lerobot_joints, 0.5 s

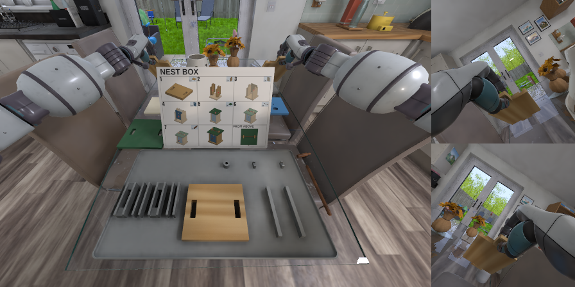R joints 114 49 -75 80 13 -25 68, 1071 -318 222, 73 8 -67, 67 8 74, 8, tips 22 42 153, 31 71 155, 6 70 154. L joints 108 47 -65 80 17 -26 58, 1074 306 221, 73 -9 -68, -67 7 -74, 9, tips 23 -43 153, 30 -72 155, 6 -73 154. Torso joints 279. Base. Head 0 46. Camera 259 0 469, 69 0 -72, 0 -100 0
{"right_j1.pos": 113.8, "right_j2.pos": 49.2, "right_j3.pos": -75.1, "right_j4.pos": 79.9, "right_j5.pos": 13.2, "right_j6.pos": -24.5, "right_j7.pos": 68.3, "right_grip.pos": 7, "right_thumb_x.pos": 21.6, "right_thumb_y.pos": 41.7, "right_thumb_z.pos": 152.7, "right_index_x.pos": 30.8, "right_index_y.pos": 70.8, "right_index_z.pos": 154.9, "right_middle_x.pos": 6.2, "right_middle_y.pos": 69.8, "right_middle_z.pos": 154.4, "left_j1.pos": 107.7, "left_j2.pos": 46.8, "left_j3.pos": -65.0, "left_j4.pos": 79.7, "left_j5.pos": 17.1, "left_j6.pos": -26.4, "left_j7.pos": 58.2, "left_grip.pos": 8, "left_thumb_x.pos": 22.8, "left_thumb_y.pos": -42.7, "left_thumb_z.pos": 153.0, "left_index_x.pos": 30.4, "left_index_y.pos": -72.2, "left_index_z.pos": 154.6, "left_middle_x.pos": 6.4, "left_middle_y.pos": -72.7, "left_middle_z.pos": 154.1, "t1.pos": 279.2, "forward.pos": 0.0, "left.pos": 0.0, "turn_left.pos": 0.0, "pan.pos": 0.1, "tilt.pos": 46.0}

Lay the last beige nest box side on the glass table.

{"right_j1.pos": 107.2, "right_j2.pos": 35.6, "right_j3.pos": -66.7, "right_j4.pos": 61.1, "right_j5.pos": -3.1, "right_j6.pos": -22.4, "right_j7.pos": 74.1, "right_grip.pos": 0, "right_thumb_x.pos": 24.0, "right_thumb_y.pos": 61.3, "right_thumb_z.pos": 146.1, "right_index_x.pos": 29.5, "right_index_y.pos": 54.7, "right_index_z.pos": 148.3, "right_middle_x.pos": 6.0, "right_middle_y.pos": 62.7, "right_middle_z.pos": 150.7, "left_j1.pos": 103.7, "left_j2.pos": 32.6, "left_j3.pos": -58.0, "left_j4.pos": 59.9, "left_j5.pos": 0.5, "left_j6.pos": -21.9, "left_j7.pos": 63.4, "left_grip.pos": 0, "left_thumb_x.pos": 24.7, "left_thumb_y.pos": -62.7, "left_thumb_z.pos": 147.0, "left_index_x.pos": 29.4, "left_index_y.pos": -56.0, "left_index_z.pos": 148.0, "left_middle_x.pos": 6.3, "left_middle_y.pos": -66.1, "left_middle_z.pos": 151.3, "t1.pos": 279.3, "forward.pos": 0.1, "left.pos": 0.0, "turn_left.pos": 0.0, "pan.pos": 0.1, "tilt.pos": 45.9}
